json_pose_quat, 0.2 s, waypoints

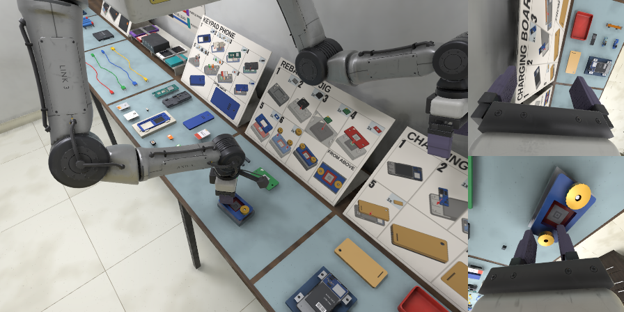R 274 -58 49, -1 0 -100, 70 -72 0, 38. L 617 274 329, 38 0 -93, 0 -100 0, 94. Base. Camera 683 -358 747, -54 43 -73, 62 79 0
{"right": {"position": [0.274, -0.058, 0.049], "rotation": [0.001, -0.926, -0.377, 0.004], "gripper": 0.038}, "left": {"position": [0.617, 0.274, 0.329], "rotation": [0.001, -0.981, 0.001, -0.192], "gripper": 0.094}, "base": [0.000, 0.000, 0.000]}

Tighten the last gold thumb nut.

{"right": {"position": [0.274, -0.059, 0.050], "rotation": [0.002, -0.927, -0.375, 0.005], "gripper": 0.035}, "left": {"position": [0.617, 0.273, 0.329]}}
